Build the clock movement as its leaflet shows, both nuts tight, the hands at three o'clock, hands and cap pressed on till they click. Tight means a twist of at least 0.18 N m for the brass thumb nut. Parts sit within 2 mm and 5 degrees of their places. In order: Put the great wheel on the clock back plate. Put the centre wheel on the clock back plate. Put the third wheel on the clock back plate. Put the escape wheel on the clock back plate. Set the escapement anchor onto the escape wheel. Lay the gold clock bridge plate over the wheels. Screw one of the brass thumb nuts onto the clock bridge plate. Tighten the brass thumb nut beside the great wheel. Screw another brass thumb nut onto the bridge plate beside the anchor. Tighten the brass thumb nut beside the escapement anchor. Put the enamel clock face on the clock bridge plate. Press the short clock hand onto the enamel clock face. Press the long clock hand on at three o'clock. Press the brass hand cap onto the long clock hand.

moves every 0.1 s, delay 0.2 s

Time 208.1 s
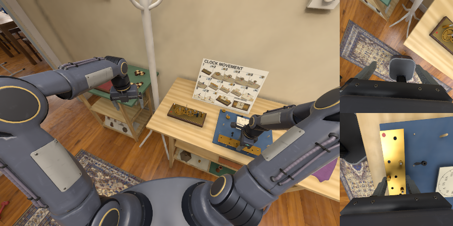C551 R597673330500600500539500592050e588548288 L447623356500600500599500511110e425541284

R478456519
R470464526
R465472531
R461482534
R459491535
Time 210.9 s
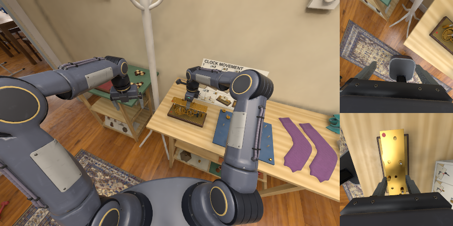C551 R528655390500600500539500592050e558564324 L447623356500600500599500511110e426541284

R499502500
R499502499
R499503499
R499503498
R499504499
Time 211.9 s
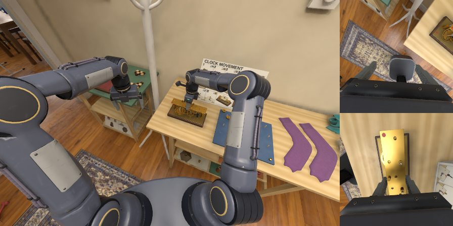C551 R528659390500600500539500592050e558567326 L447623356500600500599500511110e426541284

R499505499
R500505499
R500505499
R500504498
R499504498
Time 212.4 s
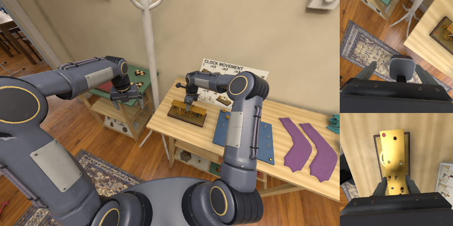C551 R528662390500600500539500592050e558567326 L447623356500600500599500511110e426541284

R499504498
R499499499500500500500
hold
hold
hold
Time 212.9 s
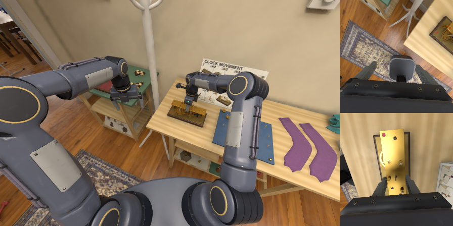C551 R528662390499600500539500592050e558568327 L447623356500600500599500511110e426541284

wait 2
R499499498
R499500498500500499500
R498500498
R499501497
hold
R501500498
hold
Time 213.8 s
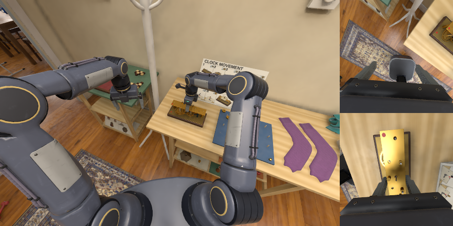C551 R528663390500600500539500592050e558568327 L447623356500600500599500511110e426541284

R501500499
R500500500
hold
R499500500
hold
R499499499
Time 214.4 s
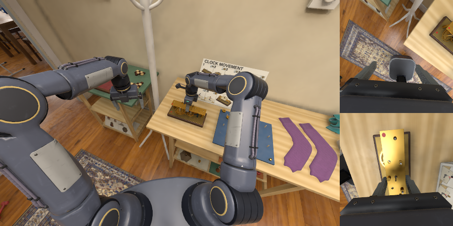C551 R528663390500600500539500592050e558568327 L447623356500600500599500511110e426541284

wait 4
R499500498
R499502498
R499504498
R499505499
R499505499
R500505499
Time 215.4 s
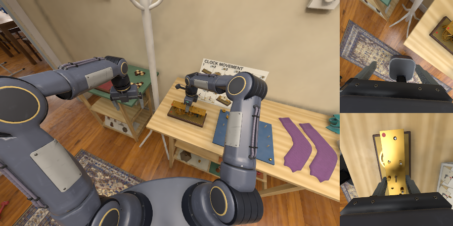C551 R528664390500600500539500592050e557569327 L447623356500600500599500511110e426541284

R500505499
R499506499
R499505499
hold
hold
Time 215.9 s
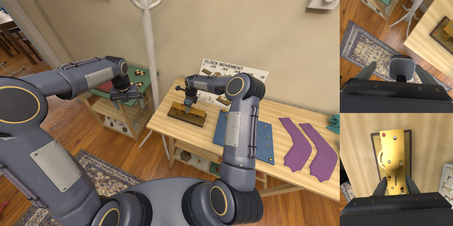C551 R528667390500600500539500592050e557570328 L447623356500600500599500511110e426541284

R499499499
hold
hold
hold
R499500499500500500514
R499500499500500500510
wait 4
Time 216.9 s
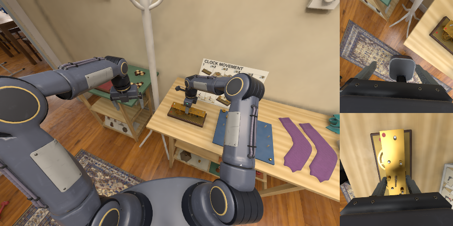C551 R528668390500600500539500592060e557570328 L447623356500600500599500511110e426541284

R500499499
R500494498
R500485498
R500470499
R501461499500499500500
R505463500500498500500
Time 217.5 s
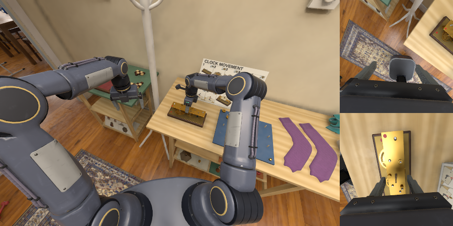C551 R528663390500600500539500592060e557569327 L447623356500600500599500511110e426541284

R512474499500496500480
R527487501500491500500
R541496502500486500500
R549501503500483500500
R553501503500482500500
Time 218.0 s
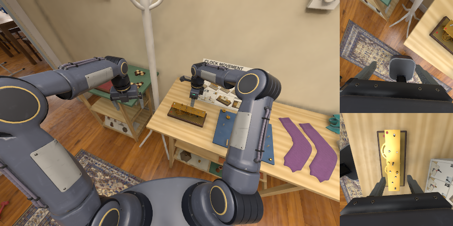C551 R537649391500600500530500596060e561563322 L447623356500600500599500511110e426541284

R555503503500482500500
R555507504500482499500
R553514503500482499500
R550521503501483500500
R547528504501484500500
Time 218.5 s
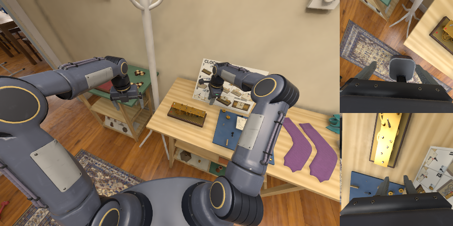C551 R568652394500600499494501600040e577568320 L447623356500600500599500511110e426541284

R545532505500485500500
R541534504500486499500
R537533503500488499500
R525525502501492500500
R513516501501496500500
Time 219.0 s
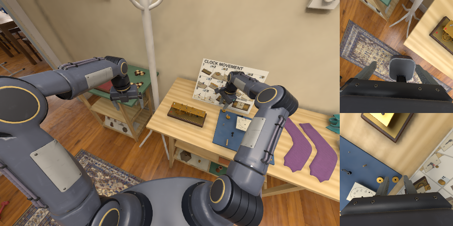C551 R591668396500600499468501595040e586581323 L447623356500600500599500511110e425541284

R504507499
hold
hold
hold
R499504498
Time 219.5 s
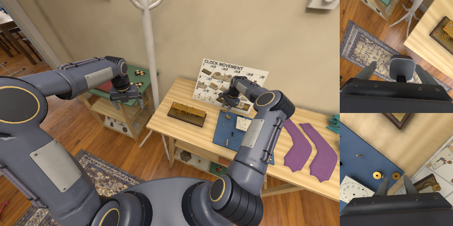C551 R594673397500600500465500594040e588585324 L447623356500600500599500511110e425541284

R500508497
R500514497
R499516499
R498513499
R499507499
hold
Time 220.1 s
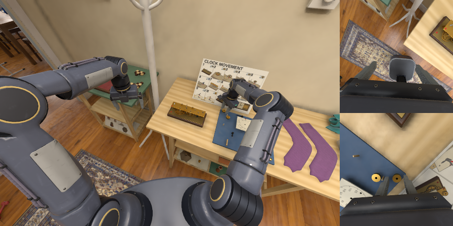C551 R594678396500600500465500594040e588587324 L447623356500600500599500511110e425541284

hold
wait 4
R498499499
hold
R499500499
hold
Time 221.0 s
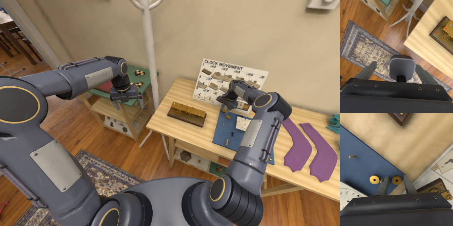C551 R594679396500600500465500594040e588588325 L447623356500600500599500511110e425541284

R500500499500499500460
hold
hold
hold
hold
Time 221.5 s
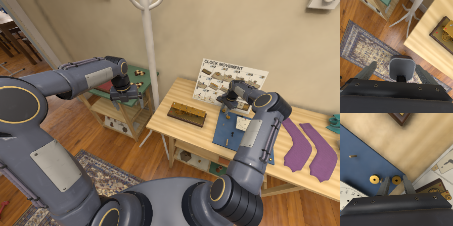C551 R594679396500600500464500593029e588588325 L447623356500600500599500511110e425541284

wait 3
R499494499
R498485499
R496471499500499500500
R493460499500497500500
R482454500500492500500
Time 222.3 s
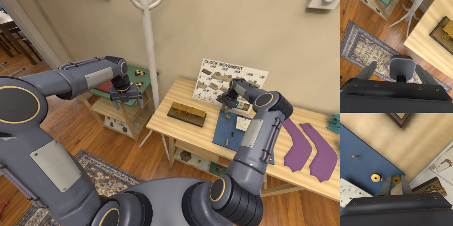C551 R594673396500600500463500593025e588584323 L447623356500600500599500511110e425541284

R468453502500486500500
R454459502500480500500
R446468500500476500500e483485501
R440479501500472500500e482492505
R438489503500471500500e479498510
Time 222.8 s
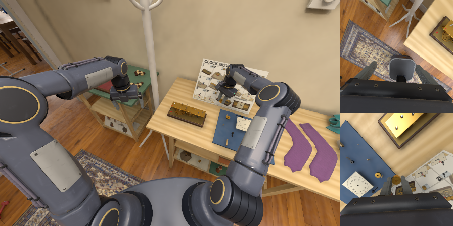C551 R579653397500600500443500582025e583574321 L447623356500600500599500511110e425541284

R436496504500470500500e476503514
R436499503500471500500
R436500503500471500500
R435500505500471500500
R434501505500471500500
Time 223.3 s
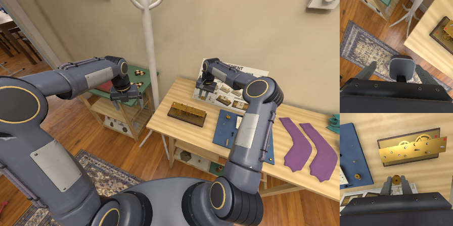C551 R543648399500600500407500537025e569573327 L447623356500600500599500511110e426541284

R435503504501471500500
R440507502501473500500
R447513501500476500500
R461521501500483500500
R476526501500489501500
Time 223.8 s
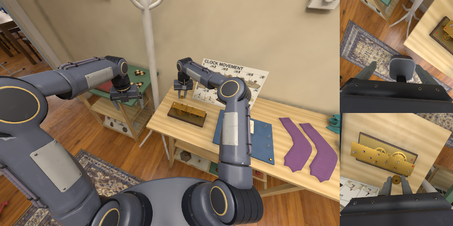C551 R514650402500600500400500492025e554578333 L447623356500600500599500511110e426541284

R489522500501495501500
R496513498
R500506497
R501502498500500500500
hold
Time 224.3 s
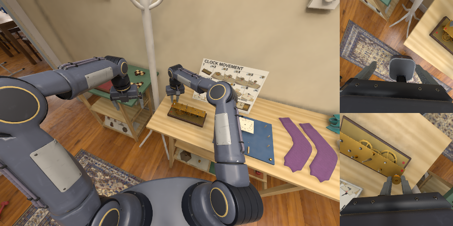C551 R505660402500600500403500478025e547585337 L447623356500600500599500511110e426541284

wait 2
R499501498
R500502498
R500503498
R500503498
R500504498
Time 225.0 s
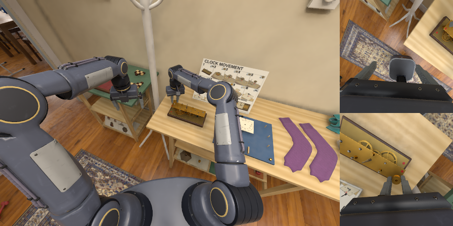C551 R505660402500600500403500478025e547585337 L447623356500600500599500511110e426541284

R500504498
R499505498
R499506499
R500506499
R500503499
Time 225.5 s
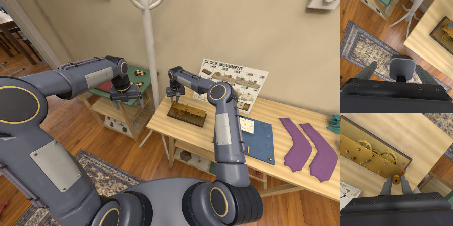C551 R505662401500600500403500478025e547586337 L447623356500600500599500511110e426541284

hold
R500503499500500499500
hold
hold
R500503499500522500500
R500503499500544500500
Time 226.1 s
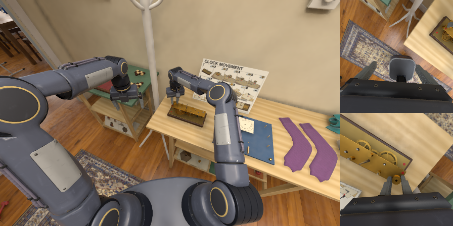C551 R505663402500600500402500478025e547586337 L447623356500600500599500511110e426541284

R500503499500555500500
R500503499500557500500e495499500
R500503499500556499500
R501503498500555499500
R501503498500555500500
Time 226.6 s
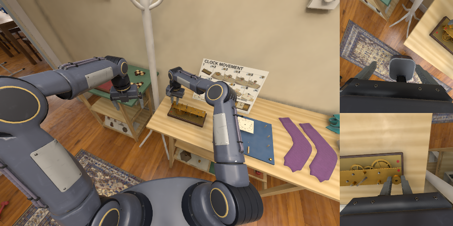C551 R505663402500600500411500546025e545585337 L447623356500600500599500511110e426541284

R501502498500556500500
R501502498500557499500
R501502498500557499500
R501502498500556500500
R500502497500555500500
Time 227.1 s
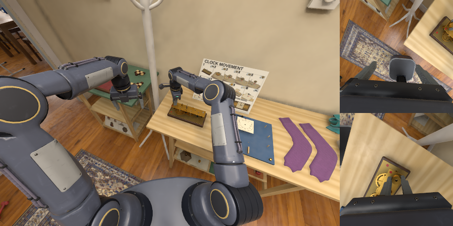C551 R505663402500600500501500600025e541581335 L447623356500600500599500511110e426541284

R500502497500556499500
R500502497500556499500e493500500
R500502497500557500500
R500502497500556500500
R500502497499556500500
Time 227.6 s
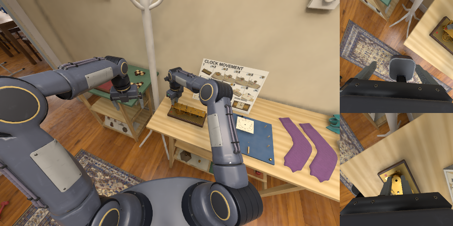C551 R505663401500600501584500554025e538579334 L447623356500600500599500511110e426541284

R500502497499556500500
R500502497500555500500
R499502497500556500500
R499502497499556500500
R499502497499555500500
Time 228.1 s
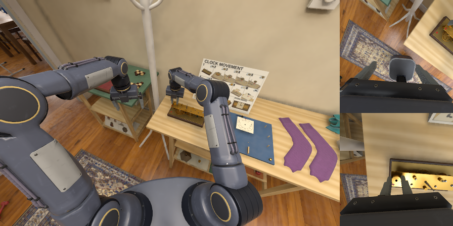C551 R505663401500600501595500468025e534578333 L447623356500600500599500511110e426541284

R499502497500556500500
R499502497500557500500
R499502497500556500500
R499502497500556500500
R499502497500557500500
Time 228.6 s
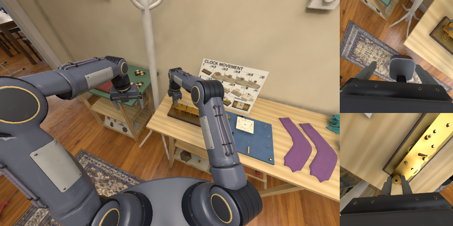C551 R505663401500600500514500401025e528577331 L447623356500600500599500511110e426541284

R499502497500556500500
R499502498500556500500
R499502498500554500500
R499502498500540500500
R499502498500527500500
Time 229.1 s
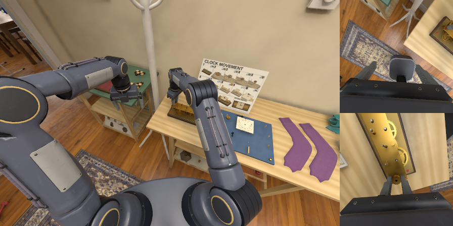C551 R505663401500600500431500428025e523577330 L447623356500600500599500511110e426541284

R500503498500519500500e489504498
R500503497500517500500e474508495
R500503497499517499500e463516492
R500503497499517499500e457525491
R500502498500513499515e465525493
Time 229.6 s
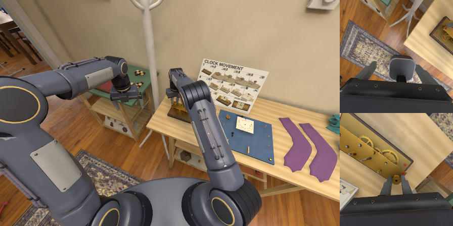C551 R505663402500600500404500471025e517578328 L447623356500600500599500511110e426541284

R500502498500507499508
hold
R500502498
hold
hold
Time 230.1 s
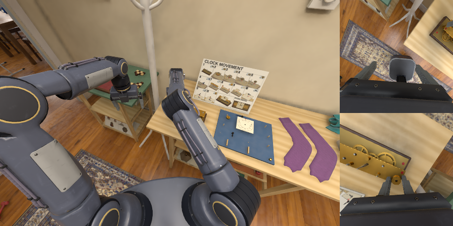C551 R505664401500600499401500489033e504585325 L447623356500600500599500511110e426541284

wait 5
R501501498
hold
hold
hold
R500500499501477500500e501500501
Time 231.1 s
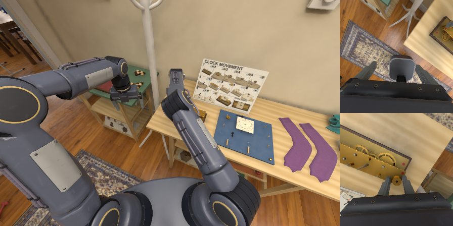C551 R506664401501600499401501489033e504585325 L447623356500600500599500511110e426541284

R500500499500454500500
R500500499500444500500
R500500499500444500500
R500500499500443500500e507497503
R499500499500442500500
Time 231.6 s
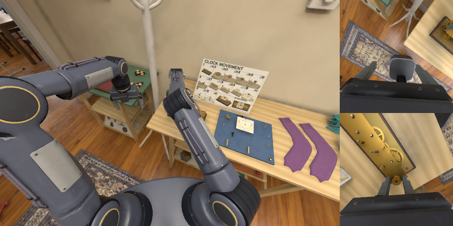C551 R506664401501600500432501426033e506583325 L447623356500600500599500511110e426541284

R499500499500442500500
R500500499500443500500
R501500499499444500500
R500500499499444500500
R499500499500443500500e508499503
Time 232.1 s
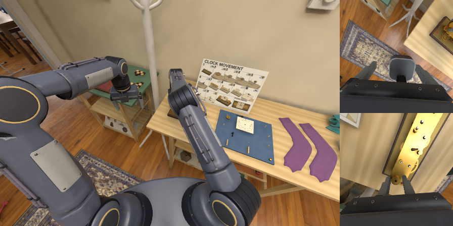C551 R506664401501600500529500404033e510580327 L447623356500600500599500511110e426541284

R500500498500444500500
R500500498500444500500
R500500499500443500500
R500500499500442500500
R500500499500444500500
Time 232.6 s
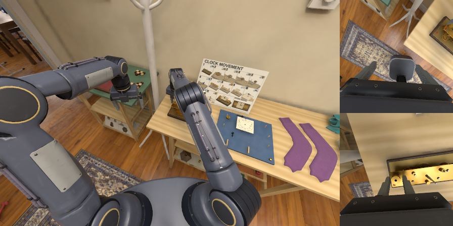C551 R506663401500600500597500476033e515578328 L447623356500600500599500511110e426541284

R499500499500443500500e508501504
R499501499500443500500
R500500498500443500500
R501500498500442500500
R500500499500443500500
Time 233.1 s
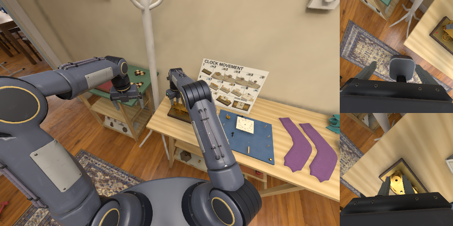C551 R506664401500600500577500563033e519577329 L447623356500600500599500511110e426541284

R500501499500443499500
R500500499500443499500e506503503
R500500498500443500500
R499500498500443500500
R500501499500443500500
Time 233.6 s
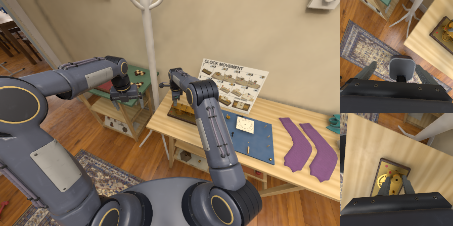C551 R506663401501600500486500599033e525576330 L447623356500600500599500511110e426541284

R500501499500444500500
R500501499500443500500
R500501498500444500500
R499501498500446500500
R499500499500461500500
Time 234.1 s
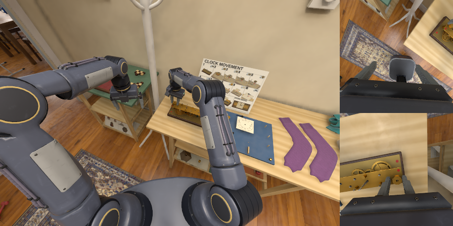C551 R506663401500600500407500538033e530577332 L447623356500600500599500511110e426541284

R499500499500476500500
R500500499500483500500
R500501498500484500500
R500501498500485500500e509505504
R499501497500485500500e524512508
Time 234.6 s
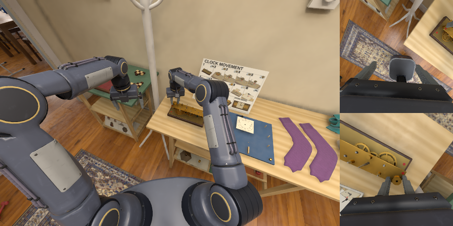C551 R506663401500600500402500479033e534578333 L447623356500600500599500511110e426541284

R500501498500485500467e533522512
R501500500500490500500e526521509
R501500500500496500500
hold
hold
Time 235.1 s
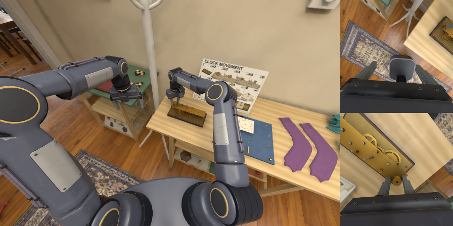C551 R506664401501600500409500459032e545584336 L447623356500600500599500511110e426541284

R500500499
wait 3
R500500499501523500500
R500500499501546500500
R500500499500556500500
R500500499500557500500
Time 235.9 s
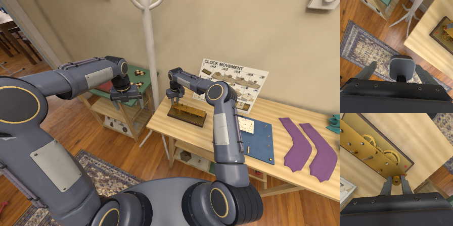C551 R505664401500600500402500479025e544583336 L447623356500600500599500511110e426541284

R501500499500558499500
R502500499500557499500
R502500499500557499500
R502500499500559499500
R503500499500557499500
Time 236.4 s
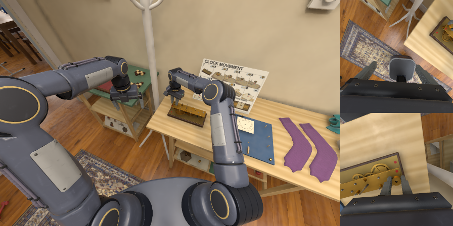C551 R505664401499600500431500572025e541581335 L447623356500600500599500511110e426541284

R503500498500558499500
R503500498500558499500
R503500497499557499500
R503500497499558499500
R502500496499557499500
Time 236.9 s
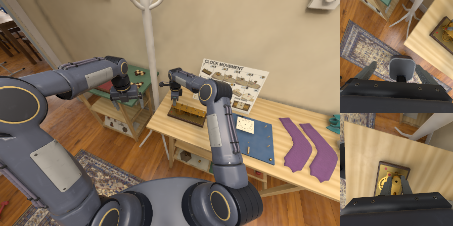C551 R505664401499600500517500599025e537579333 L447623356500600500599500511110e426541283

R502500496499558499500
R502500496499557499500
R502500496499558499500e493501499
R501500495499557500500
R501500495499558500500
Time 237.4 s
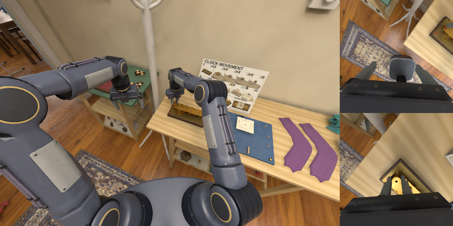C551 R505664402500600501596500527024e532577332 L447623355500600500599500511110e426540283

R500500495499557500500
R500500496499558500500
R500500496499557500500
R499500496499557500500
R499500497499557500500
